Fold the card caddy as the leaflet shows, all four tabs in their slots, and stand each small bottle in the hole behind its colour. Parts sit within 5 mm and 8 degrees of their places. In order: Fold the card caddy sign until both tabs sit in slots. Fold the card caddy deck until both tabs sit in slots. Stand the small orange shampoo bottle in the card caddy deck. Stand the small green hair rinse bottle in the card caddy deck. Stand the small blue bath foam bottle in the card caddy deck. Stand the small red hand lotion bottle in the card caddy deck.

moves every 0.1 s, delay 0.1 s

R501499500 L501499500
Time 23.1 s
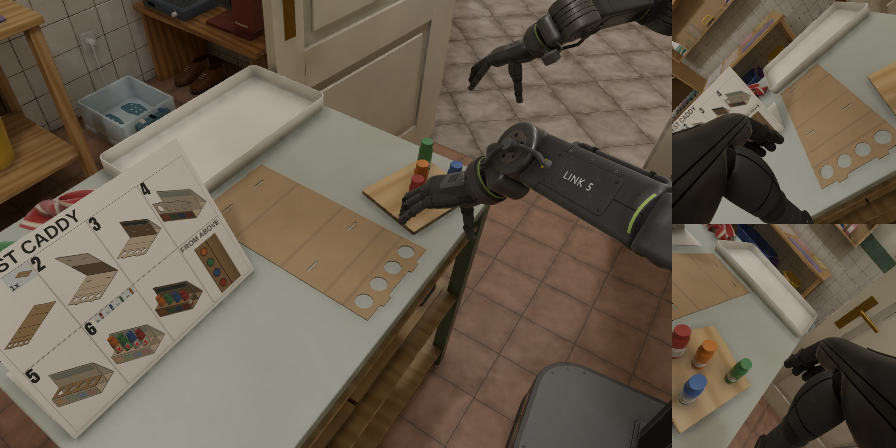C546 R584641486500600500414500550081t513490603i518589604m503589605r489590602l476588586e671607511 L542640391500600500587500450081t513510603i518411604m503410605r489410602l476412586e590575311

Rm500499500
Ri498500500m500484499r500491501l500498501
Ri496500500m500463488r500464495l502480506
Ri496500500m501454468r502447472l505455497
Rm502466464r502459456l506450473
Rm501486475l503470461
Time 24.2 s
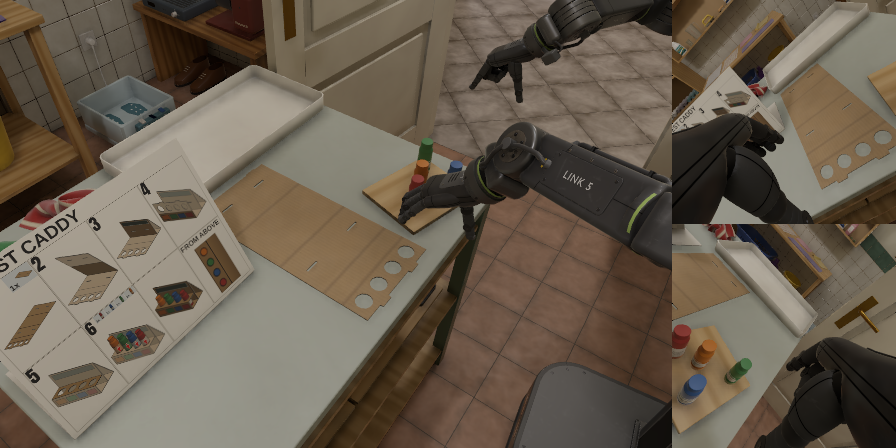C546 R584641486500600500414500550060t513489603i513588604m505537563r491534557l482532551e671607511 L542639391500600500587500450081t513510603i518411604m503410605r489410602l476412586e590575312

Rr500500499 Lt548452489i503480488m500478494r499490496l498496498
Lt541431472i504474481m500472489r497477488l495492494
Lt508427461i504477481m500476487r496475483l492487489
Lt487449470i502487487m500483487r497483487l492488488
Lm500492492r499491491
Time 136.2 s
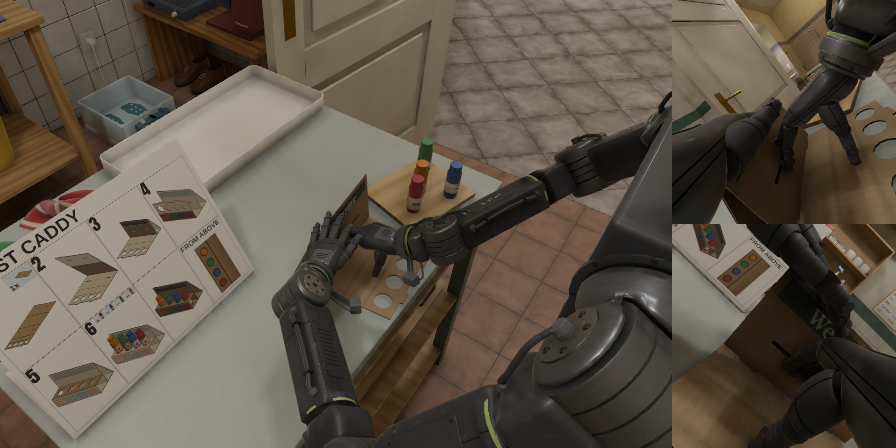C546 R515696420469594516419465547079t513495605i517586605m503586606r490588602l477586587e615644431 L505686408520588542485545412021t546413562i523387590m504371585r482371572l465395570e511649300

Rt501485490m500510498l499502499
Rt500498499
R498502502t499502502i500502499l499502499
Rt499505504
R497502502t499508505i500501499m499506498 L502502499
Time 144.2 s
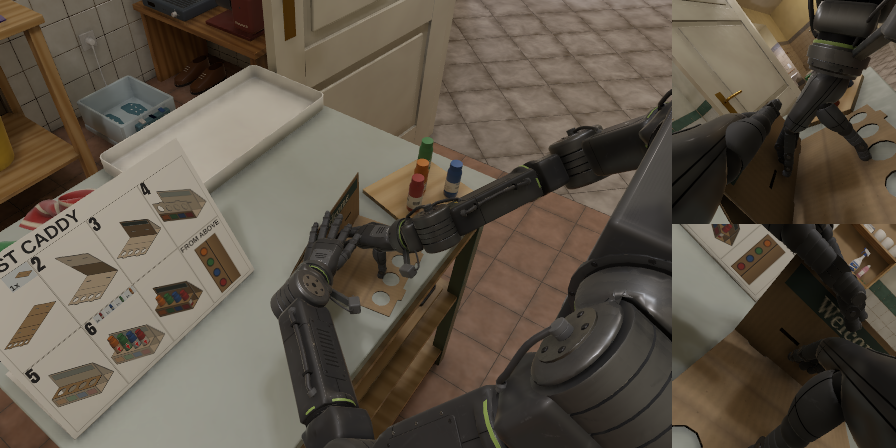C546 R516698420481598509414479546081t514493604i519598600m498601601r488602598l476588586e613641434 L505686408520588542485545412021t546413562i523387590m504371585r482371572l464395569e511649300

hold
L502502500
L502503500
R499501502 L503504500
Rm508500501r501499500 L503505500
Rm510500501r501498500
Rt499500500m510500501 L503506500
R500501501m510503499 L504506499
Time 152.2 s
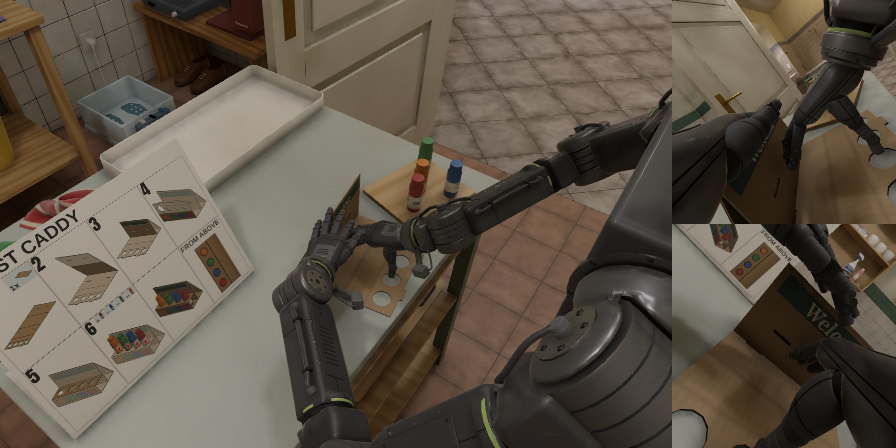C546 R520695419479597511414477546081t514490603i519600599m504607601r488603597l476588586e617640435 L506683408521589542485545412021t546413562i523387590m504371585r482371572l466397571e510648298

R502510498 L497482495
R502510498 L497481494
R502507498 L495486490500502501500
L492493485500503501500
R502501496 L490500480500504502500
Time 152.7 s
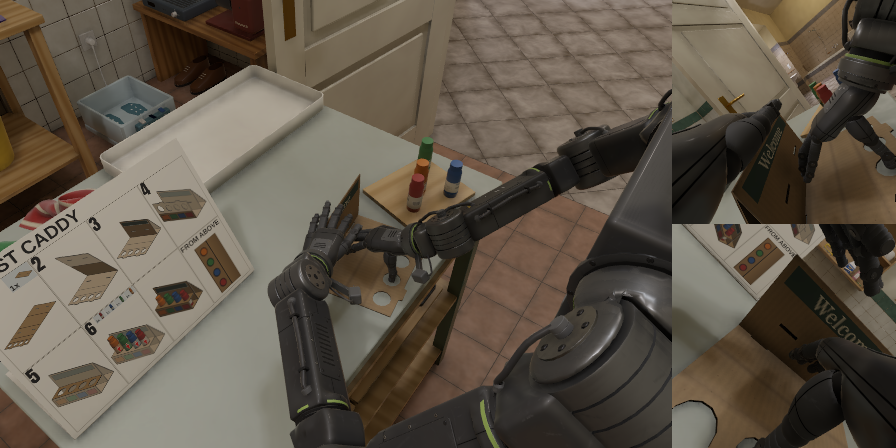C546 R521698418479597511414477546081t514490603i519601599m504607601r488603597l476588586e617642434 L505677406520589542485545412021t546413562i523387590m504371585r482371572l466397571e507646296

R503500493 L488503477501505502500
R505500489 L487504474501506502500
R506500487 L485503472501507502500
R506500485 L484504469500507502500
R506500484 L483504468500507502500
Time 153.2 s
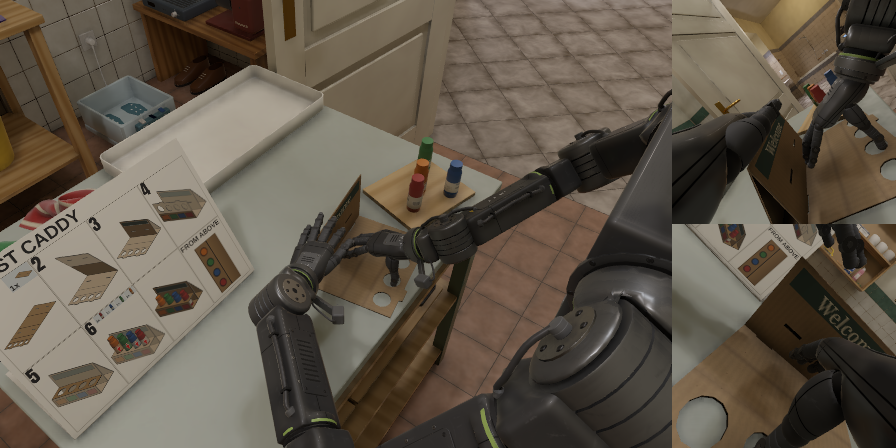C546 R522698416479597511414477546081t514490603i519601599m504607601r488603597l476588586e618643432 L500678398521589541477545414021t546413562i523387590m504371585r482371572l466397571e506645290

R506500483 L483504467500507503500
R506500483 L482503467500508503500
R507500482 L482503467500508503500
R506499481e499504495 L483505467500508503500
R506499481 L488509469500507503500
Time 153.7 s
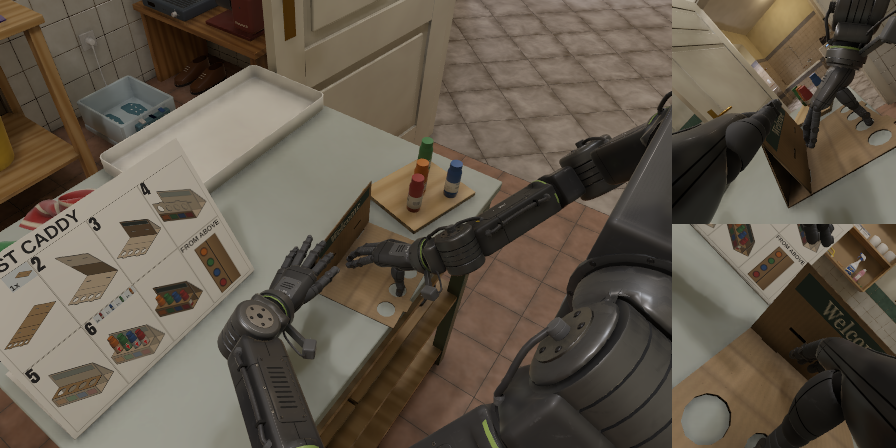C546 R524698409479597511414477546081t513491603i519601598m504607601r488603597l476588586e618645430 L492680385521590539467544417021t546413562i523387590m504371585r482371572l466397571e505642283

R506499482 L492514473500507503500
R506499483 L499520478500506502500
R507500483 L504525484500505502500
R507500484 L508528487500504501500
R506500486 L509527490500504502500
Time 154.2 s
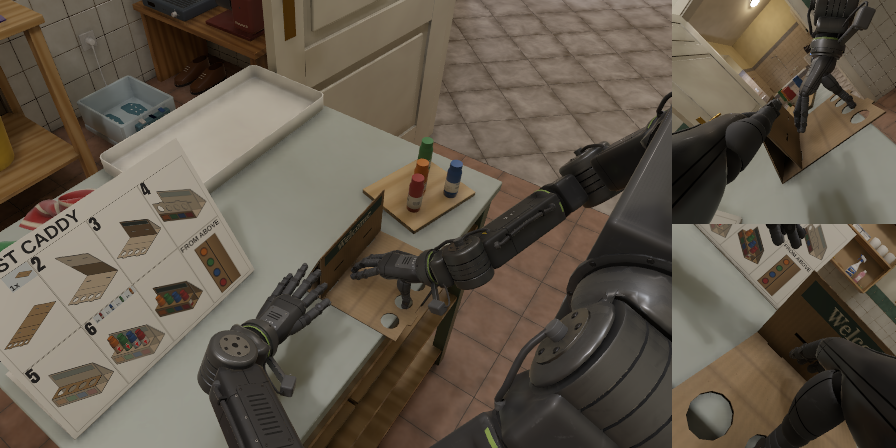C546 R526698402479597511414477546081t513491603i519602598m504607601r488603597l476588586e618647427 L489686374522590538458544421021t546413562i523387590m504371585r482371572l466397571e506642279

R506500488 L509525490500504502500
R506500489 L507522491499504502500
R505500492 L505515494
hold
hold
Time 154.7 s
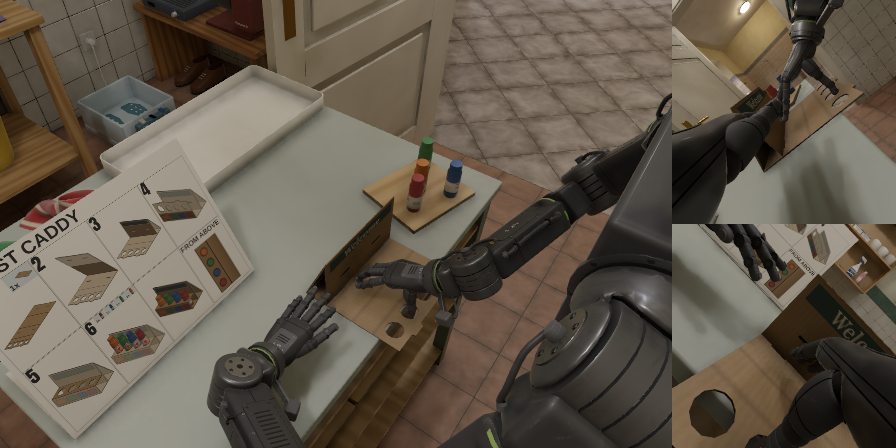C546 R528698397479597511414477546081t514491603i519602598m504607601r488603597l476588586e619648425 L492696370522591536453542423021t546413562i523387590m504371585r482371572l466397571e508644280

L501500499500500500500
hold
hold
L501499500
hold
R501499499
hold
hold
L501499500
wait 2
Lt505505498i497507506m500510510r504510514l503505506
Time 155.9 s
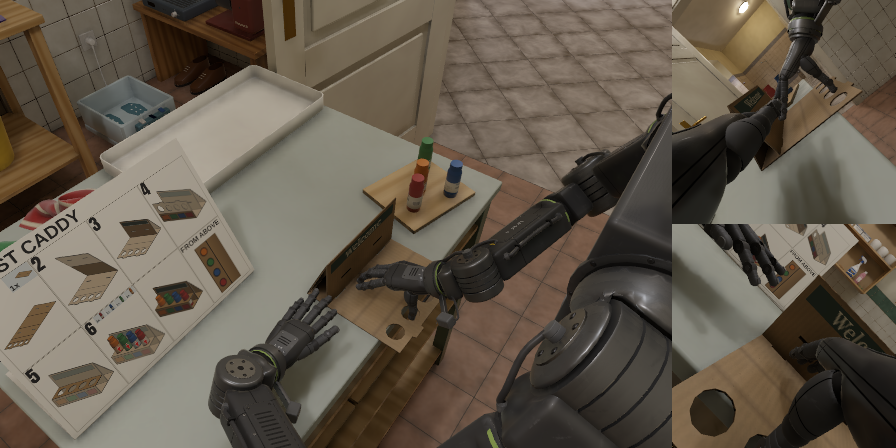C546 R528698397479597511414477546081t514491603i519602598m504607601r488603597l476588586e619649425 L492696370522591536452542423021t546413562i523387590m504371585r482371572l466397571e509645280

Lt509506498i496505505m500513512r505510514l504504505
Lt513508497i497507505m500514511r504511513l503504504
Lt519511497i498510507m500515510r503512512l501505505
Lt520513496i499512507m500513507r501510509
Lt519515495i499511505m500511505r501507505l500504504
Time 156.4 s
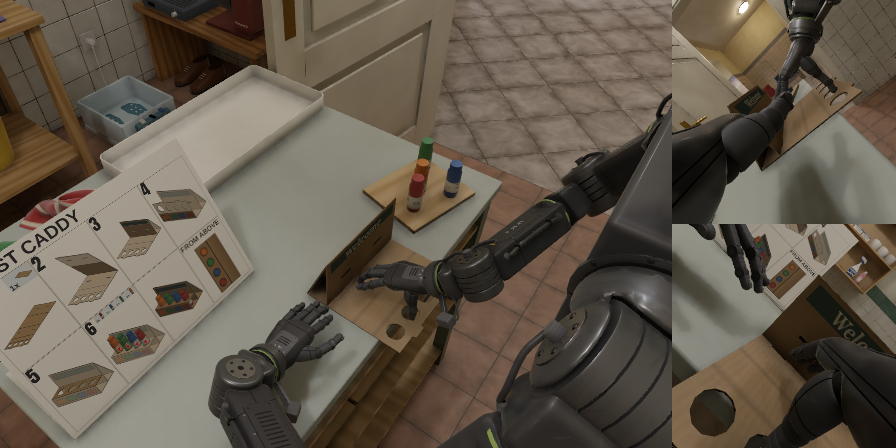C546 R528698397479597511414477546081t514491603i519602598m504607601r488603597l476588586e619649425 L492696370522591536452542423016t564423559i518399599m504391601r488389593l470403579e509645280

Lt517516495m500507502r500505503l501507505
Lt515516494m500506501r500501500l501508506
Lt512516494i500501501m500505501r500497498l501507505
Lt509514495i500502501m500505500r500495497l501506504
Lt508513495i500500501m500505500l501508504
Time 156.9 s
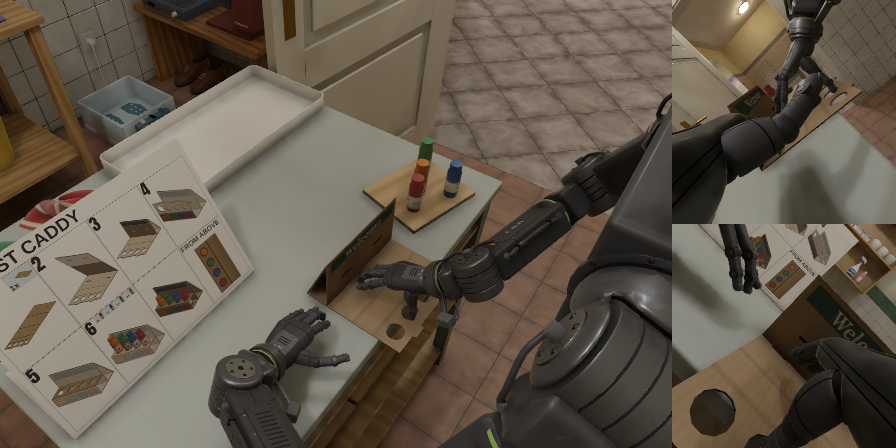C546 R528698397479597511414477546081t514491603i519602598m504607601r488603597l476588586e619649425 L492696370522591536452542423029t588447550i518409603m504403605r488396598l471413586e509645280

Lt507513494r500499499l501508504
Lt505511494l501506503
Lt504510494r500502501
Lt501506498r500504502
Lt496491503r500505502
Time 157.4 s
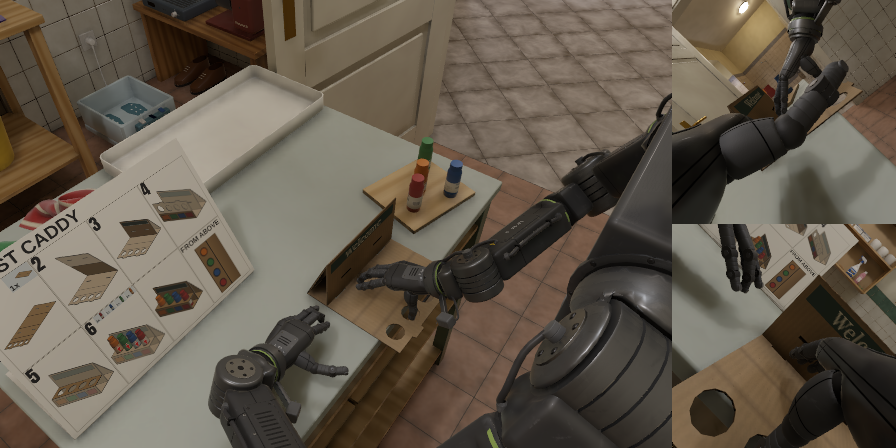C546 R528698397479597511414477546081t514491603i519602598m504607601r488603597l476588586e619649425 L492696370522591536452542423044t597465542i518410604m504407605r488395597l472423591e509645280

Lt495488504r500505502
Lr500505502
Lr501506502
Lr501505501
hold
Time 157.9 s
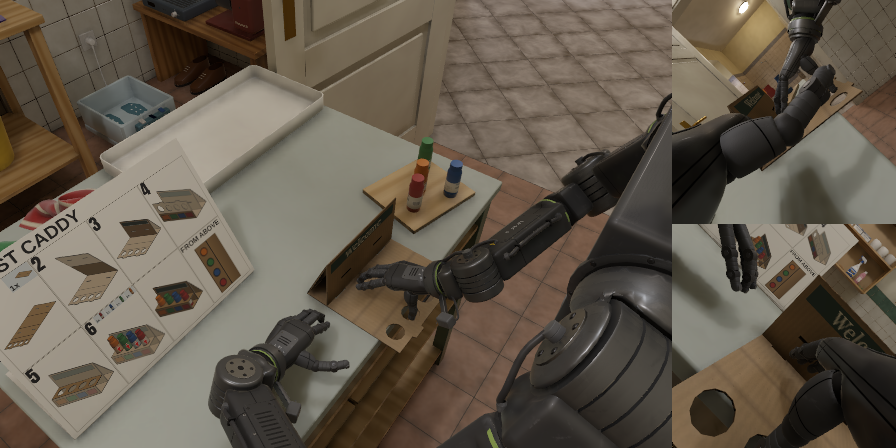C546 R528698397479597511414477546081t514491603i519602598m504607601r488603597l476588586e619649425 L492696370522591536452542423033t593454546i518410604m504407605r489405601l472423591e509645280

Lr500501500
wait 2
R501492500t499510501i499482507m499477504r501482505l500496502 L503500501e498498500
R501485500t499515501i499477507m499472504r501476505l500492504 L504500503
R503484498500500503500t499515501i499481504m500477502l500492504 L506501504
R506488495500499506500t500510500i499489500m500489500r500487500 L506501506
R510493492500499509500t500507500i500491500m500490500r500488500l501492502 L507502507
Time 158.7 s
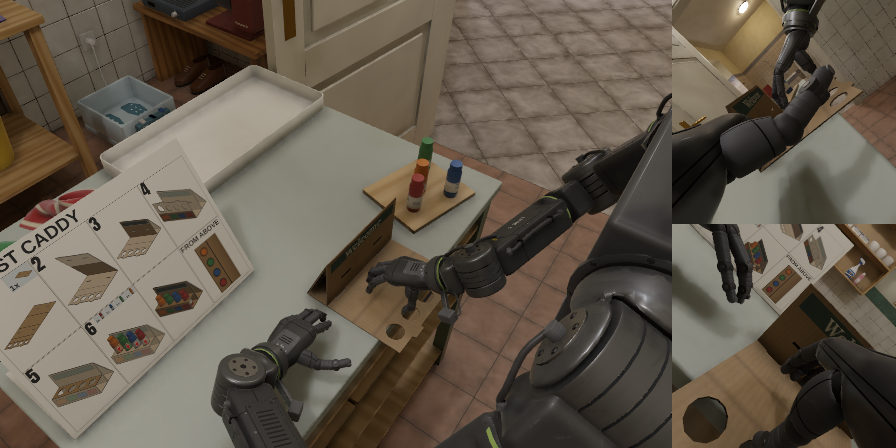C546 R529694396478597511415475546060t512506605i518578605m503579605r489579602l476580590e619648425 L493697371522591536452542423032t593454546i518410604m504407605r489406601l472423591e508644280

R512495490500499511500t500506500i500489500m500488500r500489500l500490502 L508502507
R513495489500499513500i500494500m500497500r500495500l500493501e517500498 L508503507
R514495488500499514500t500499500i500499500m500499500l500498500 L508503507
R515495487501498514500t500499500i500499500m500499500r500498500l500497500 L507503508
R515496486501498515500t501513498i500492499m500494499 L507503508
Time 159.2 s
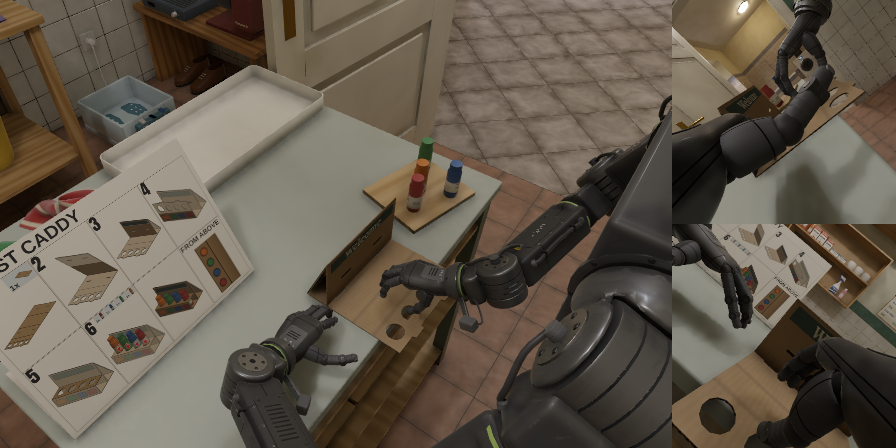C546 R533692392463592511419462544046t513511605i518569605m503570605r489568602l477570592e626648425 L496698374522591536452542423032t593454546i518410604m504407605r489406601l472423591e509645282

R515498487501498515500t500501500i500498500m500498500 L508503508
R515501486500498516500t500505500i500497500m500498500 L508504508
R515505487500498516500t499495500i500502500 L508504508
R514508487500498517500t500497500i500501500 L508504509
R513509489500499516500 L508504509
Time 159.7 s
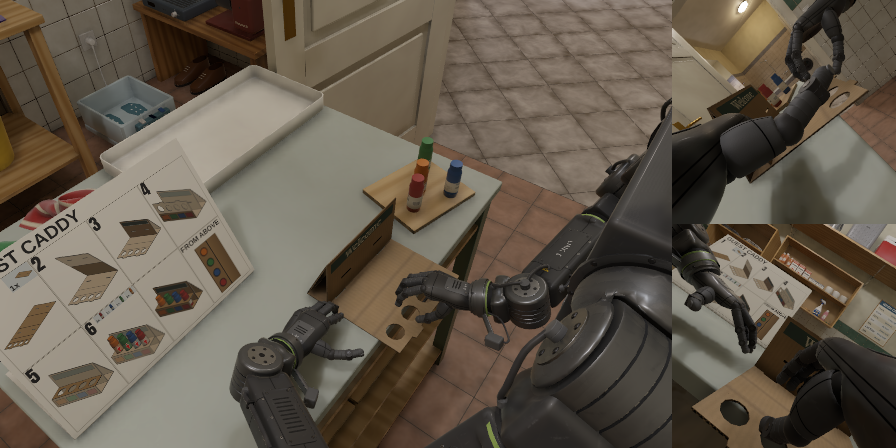C546 R538692387444582510428445542037t513515604i518565605m503566605r489566602l477568592e634649422 L499700377522591536452542423032t593454546i518410604m504407605r489406601l472423591e510647284

R513510489500498516500 L507504509
R513509489500498515500 L507505508
R512510489501498515500 L507505507
R509513491501499513500 L506504507
R506516494500499512500 L506504506
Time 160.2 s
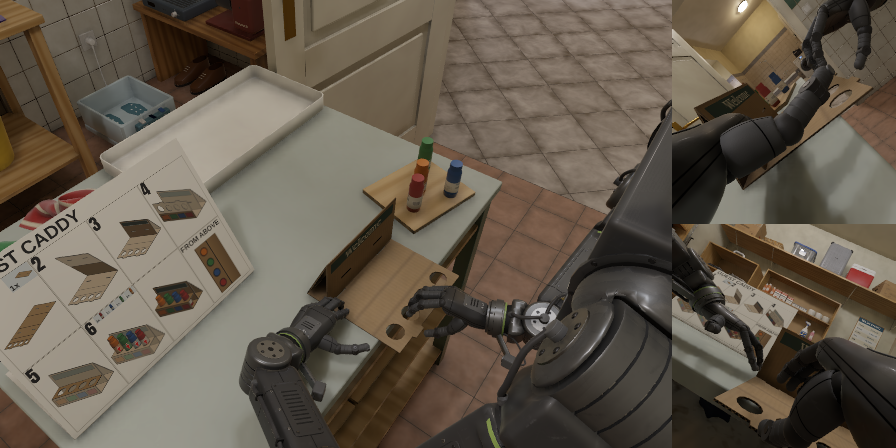C546 R542695383427568509440431540040t513514604i518565605m503566605r489566602l477568592e637650417 L501702381522591536452542423032t593454546i518410604m504407605r489406601l472423591e511648287

R503518497500499510500 L505503506
R501519499500499508500 L505503505
R500514500500499505500 L503502504500499500500
hold
L501500500
